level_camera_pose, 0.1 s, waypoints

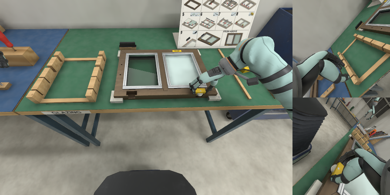R 226 389 299, -1 100 -1, -100 -1 -2, 41, tips 13 9 105, 18 63 105, 3 63 105. L -411 227 250, 0 100 0, 3 0 -100, 24, tips 13 -21 105, 17 -58 105, 3 -58 105. Base. Camera 431, 0 83 56, 100 -1 0
R557597325499600499400499498041t500500500i500500500m500500500 L397557312500600500503500400024t500500500i500500500m500500500 B500500500

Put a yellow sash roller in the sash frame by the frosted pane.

R556597325500600499400500498044t500499500i500502500m500503500 L397557313500600500503500400024i501500500m500499500 B500501500
